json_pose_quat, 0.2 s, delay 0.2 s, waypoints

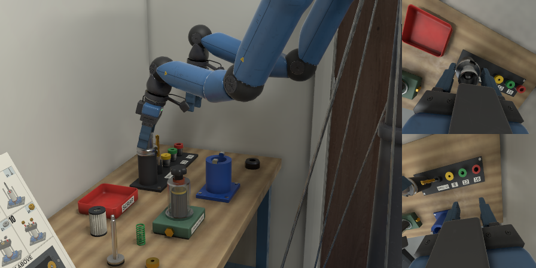R 549 -145 208, 11 2 -99, 9 -100 0, 47. L 597 68 145, 25 11 -96, 39 -92 0, 62. Camera -238 1269 645, 45 -84 -31, -88 -47 -1
{"right": {"position": [0.549, -0.145, 0.208], "rotation": [0.005, -0.997, -0.047, -0.058], "gripper": 0.047}, "left": {"position": [0.597, 0.068, 0.145], "rotation": [0.028, -0.971, -0.195, -0.135], "gripper": 0.062}}

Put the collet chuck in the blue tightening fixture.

{"right": {"position": [0.548, -0.145, 0.207]}, "left": {"rotation": [0.028, -0.971, -0.196, -0.135], "gripper": 0.022}}
